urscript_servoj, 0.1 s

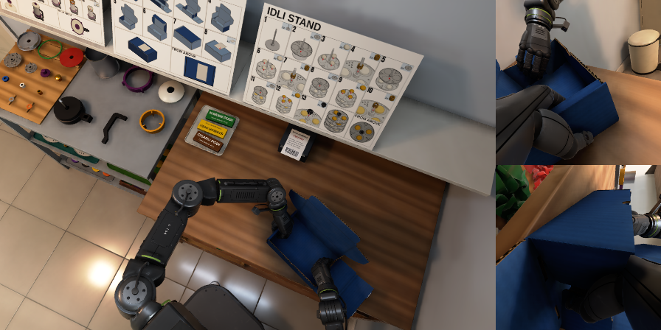R joints 29 47 -54 110 36 -34 -44, 526 -131 825, 72 -8 -69, 10 100 -2, 0, tips 13 33 104, 18 43 105, 4 42 105, -11 40 101, -24 40 91. L joints 72 28 -95 68 120 -66 -63, 496 76 821, -25 5 -97, 11 99 2, 4, tips 16 -33 103, 17 -49 104, 4 -49 104, -10 -49 101, -23 -48 92. Torso joints 710. Base. Camera 250 -7 2122, 27 24 -93, 67 -74 0
servoj([0.5040, 0.8274, -0.9386, 1.9162, 0.6294, -0.5954, -0.7626]) # right
rq_move(255) # right
set_thumb([0.013, 0.033, 0.104]) # right
set_index([0.018, 0.043, 0.105]) # right
set_middle([0.004, 0.042, 0.105]) # right
set_ring([-0.011, 0.040, 0.101]) # right
set_little([-0.024, 0.040, 0.091]) # right
servoj([1.2641, 0.4890, -1.6494, 1.1940, 2.1000, -1.1493, -1.1057]) # left
rq_move(243) # left
set_thumb([0.016, -0.033, 0.103]) # left
set_index([0.017, -0.049, 0.104]) # left
set_middle([0.004, -0.049, 0.104]) # left
set_ring([-0.010, -0.049, 0.101]) # left
set_little([-0.023, -0.048, 0.092]) # left
set_torso([0.710])
set_base([0.000, 0.000, 0.0000])

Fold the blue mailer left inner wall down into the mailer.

servoj([0.5046, 0.8252, -0.9384, 1.9143, 0.6294, -0.5944, -0.7624]) # right
set_thumb([0.016, 0.064, 0.086]) # right
set_index([0.015, 0.020, 0.092]) # right
set_middle([0.004, 0.034, 0.100]) # right
set_ring([-0.009, 0.034, 0.098]) # right
set_little([-0.022, 0.038, 0.090]) # right
servoj([1.2403, 0.4754, -1.6522, 1.1559, 2.1095, -1.1565, -1.1206]) # left
rq_move(254) # left
set_thumb([0.015, -0.047, 0.097]) # left
set_index([0.017, -0.042, 0.102]) # left
set_middle([0.004, -0.047, 0.103]) # left
set_ring([-0.010, -0.048, 0.101]) # left
set_little([-0.023, -0.047, 0.091]) # left
set_torso([0.709])
set_base([0.000, 0.000, -0.0001])
